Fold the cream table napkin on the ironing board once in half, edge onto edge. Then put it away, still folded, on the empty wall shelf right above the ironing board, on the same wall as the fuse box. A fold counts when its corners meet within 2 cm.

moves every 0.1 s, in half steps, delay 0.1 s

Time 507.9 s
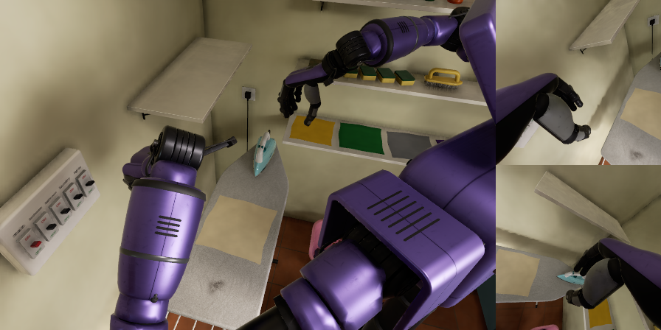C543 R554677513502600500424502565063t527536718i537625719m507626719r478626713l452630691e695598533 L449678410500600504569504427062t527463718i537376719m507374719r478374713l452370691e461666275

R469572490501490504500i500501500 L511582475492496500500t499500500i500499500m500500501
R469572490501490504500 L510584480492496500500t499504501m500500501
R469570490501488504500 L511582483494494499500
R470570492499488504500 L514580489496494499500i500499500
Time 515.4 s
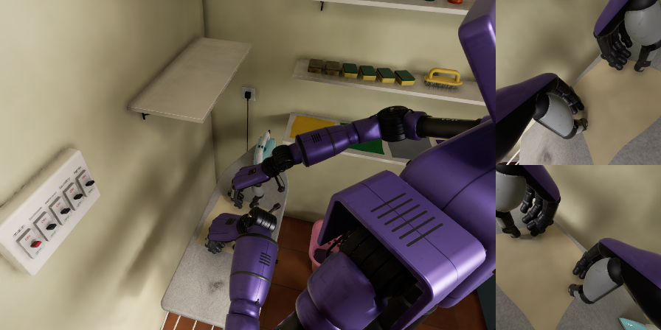C543 R506797501500600500401500512033t527554717i537613719m507613719r478611713l452615691e655681508 L488797445500600500586500449028t527443716i537390718m507388718r478391713l451388691e502733303

Rt500502500i500498500
Rt499495501i500501500m500501501r500505500l500505500 Lt500501500r500501500
Rt499495501 Lt500502501i500500501
Rr500504500 Lm500499501
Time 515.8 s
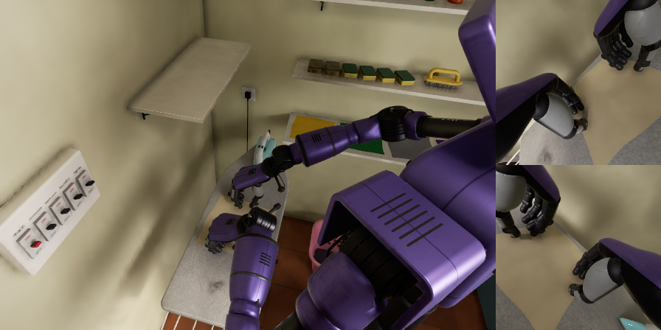C543 R506797501500600500401500512032t527554717i537612719m507612719r478611713l451615691e655681508 L488797445500600500586501449027t527444716i537391718m507389718r478392713l451388691e502734303

R504502497t500497501 L500500498l500501500
R505504497 L500502498m500500501r500501500l500502500
Re488518482 Lt499501501m500501500
Rt500497501 Lr500501500
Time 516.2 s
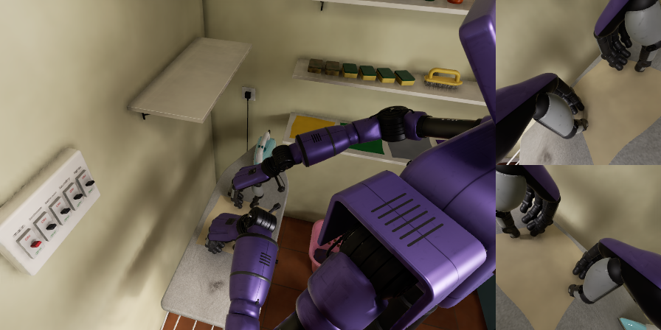C543 R506797501500600500401500512033t527553717i537613719m507612719r478614713l451617691e655681508 L488797445500600500586501449029t527445717i537391719m507388719r478393713l451390691e502733303

Rt499496501 Lm500501500r500501500l501501500
L500504498m500502500r500502500l501502500
hold
Rt499499500i500499500m499498499r500498500l500498500 Li500501500l500501500
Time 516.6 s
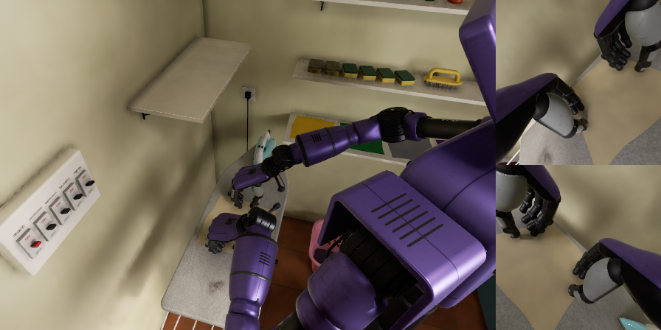C543 R506797501500600500401500512034t526553718i537613719m507612719r478614713l451617691e655682507 L488797446500600500586500449028t527445717i537391719m507390719r478395713l452392691e502734303

Rt500504500i500495500m500495500r500495500l500495500 Lt500497499i500503499m500502499
Rl500494500 Lt500493498i500504499
Rt500504500i500495500m500495500r500495500l501494500 Li500504499m500502499
Rt500505500i500495500m500495500r500495500l501494500 Lt500494499m500501500r500501500
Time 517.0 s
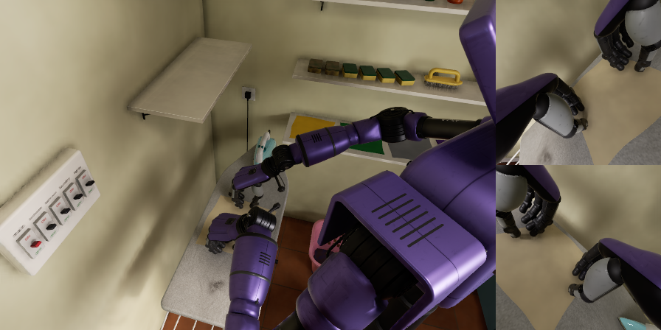C543 R506797501500600500401500512027t527555718i536608719m507608719r478609713l451612691e655682507 L488797445500600500586500449023t527442716i537394718m507392718r478395713l452392691e501734303

Rt500505500i500495500m500495500r500495500l500495500
Rt500501500i500494500m500495500r500495500l500495500 Lm500501500l500501500
Ri500494500m500495500r500495500l500495500 Li500501500
Ri500494500m500495500r500495500l500495500 Lt500497499m500501500r500501500
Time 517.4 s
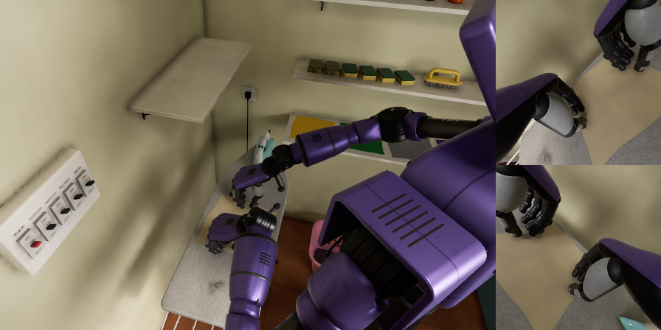C543 R506796501501600500401501512020t527556718i537602720m507602719r478603713l452605691e655682507 L488797445500600500586500449018t527439716i537396718m507393718r478396713l452393691e502734303

Ri500494500m500495500r500495500l500495500 Li500501500m500501500l500501500
Ri500494500m500495500r500495500l500495500
Ri500493500m500495500r500495500l500495500
Ri500492499m500495500r500495500l500494500
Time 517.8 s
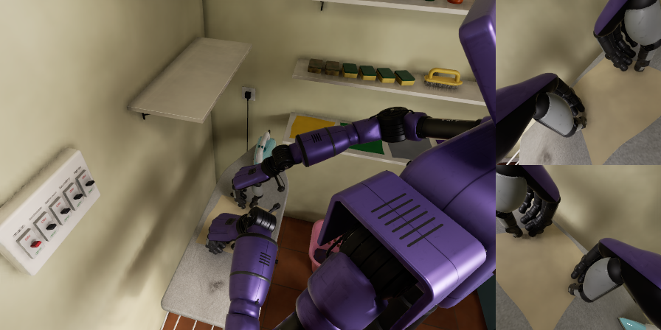C543 R506796501500600500401500512014t527555718i537596720m507595719r478596713l452598691e655682507 L488797445500600500586500449016t527437715i536397718m507394718r478397713l452394691e502734303

Ri500495499m500494500r500495500l500494500
Ri500498499m500494500r500495500
Rt500507499i500497499m500500499r500496500 Lt500498500i500501500m500501500
Rt501514497i500493498m500499498 Lt501491498i500504499m500503499
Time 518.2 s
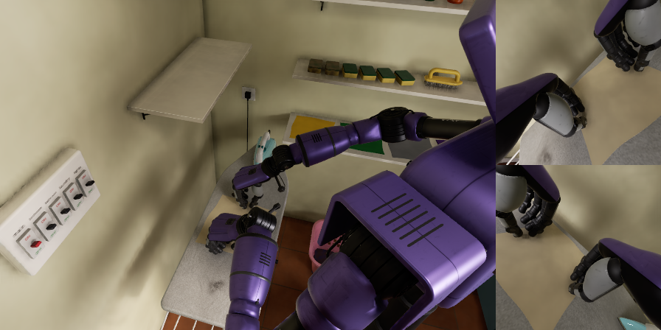C543 R506797501500600500401500512007t527557718i537590719m507588720r478590713l452592691e655682507 L488797445500600500586501449015t527437715i537397718m507394718r478397713l452394691e502734303

Rt501523494i499488497m500498498 Lt502483495i500509498m500505499r500501500l500501500
Rt502525492i499488496m501495498 L500500498t502484495m500505499
R503500495i499489496m501495498 Lt501489496i499507498m500504499r500502500l500502500
Rt502519494m500496499 Lt500493498i499505498m500503499r500503500l500503500
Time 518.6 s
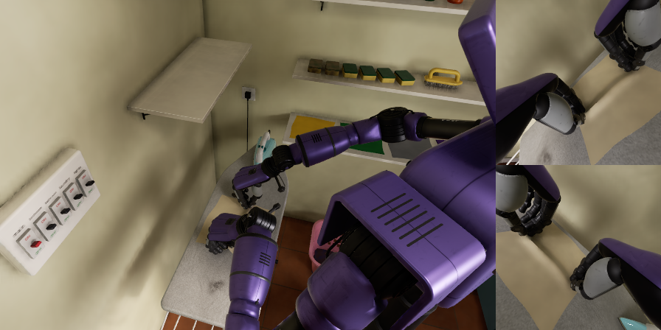C543 R506797501500600500401500512000t526569715i537584719m508586717r478588713l452592691e655682507 L488797445500600500586501449000t529423712i537403717m507399717r478398713l452395691e502734303

R503498495t502518494 Li500505499
hold
Rt502518494m500497499 Lt500494499i500505499m500504500r500501500l500501500
R503498495 Lt500494498i499506498m500504499r500502500l500501500
L502500498t500493498m500504499l500502500
Rt502518494 Lt500493498i500507498m500504499r500502500l500503500
